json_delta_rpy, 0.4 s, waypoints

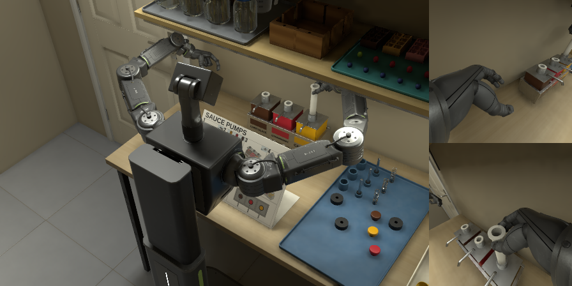R 624 -117 301, -24 66 -71, 94 35 1, 17, tips 13 22 104, 20 51 106, 5 53 105, -9 36 47, -18 35 43. L 580 358 243, -16 -62 -77, -97 26 0, 49, tips 13 -8 104, 20 -70 106, 5 -70 106, -8 -34 55, -18 -33 50. Base. Camera -767 -805 1391, 56 50 -66, 62 -78 -6

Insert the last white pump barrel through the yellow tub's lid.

{"right": {"position": {"x": 0.9, "y": 1.8, "z": -33.9}, "rotation": {"roll": 0.1, "pitch": 0.0, "yaw": 0.0}, "grip": 0.03, "thumb": {"thumb_x": 1.9, "thumb_y": 18.0, "thumb_z": -5.8}, "index": {"index_x": -1.7, "index_y": -9.1, "index_z": -2.9}, "middle": {"middle_x": -0.4, "middle_y": -8.1, "middle_z": -2.7}, "ring": {"ring_x": -0.1, "ring_y": 0.2, "ring_z": -0.1}, "little": {"little_x": 0.4, "little_y": 0.0, "little_z": -0.1}}, "left": {"position": {"x": 0.1, "y": 0.0, "z": -0.1}, "thumb": {"thumb_x": 0.3, "thumb_y": 0.7, "thumb_z": 0.0}, "index": {"index_x": 0.0, "index_y": 0.2, "index_z": 0.0}, "middle": {"middle_x": 0.0, "middle_y": -0.1, "middle_z": 0.0}, "little": {"little_x": 0.3, "little_y": 0.1, "little_z": -0.1}}, "base": {"forward": -0.1, "left": 0.0, "turn_left": 0.0}}
